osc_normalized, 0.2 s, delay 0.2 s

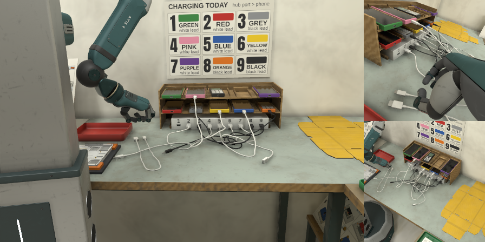R 211 -262 894, 44 -5 -90, -12 -99 0, 4, tips 18 33 107, 19 60 108, 6 43 74. Base. Camera -742 -263 1178, 95 -14 -29, -15 -99 -3

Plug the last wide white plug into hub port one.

[-0.029, 0.045, -0.048, -0.001, -0.003, -0.006, 0.92, 0.000, 0.000, 0.000, 0.000, 0.000, 0.000, 0.000, 0.000, 0.000, 0.000, 0.000, 0.000]
